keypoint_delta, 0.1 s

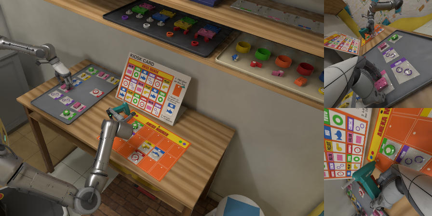R -174 977 999, -61 -3 79, 32 90 28, 29, tips 13 20 137, 26 70 137, 8 60 127, -13 61 125. L -527 1038 1282, 0 100 0, -88 0 47, 44, tips 14 -20 134, 26 -80 136, 7 -80 136, -11 -43 71. Base. Camera 1063, 6 68 74, 100 -9 0

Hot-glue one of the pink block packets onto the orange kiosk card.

R500499500504514504495487496t508544488i498487496m498489494r502487493 L500482499513501493486501508t500491498i499503499m500503498r500500498
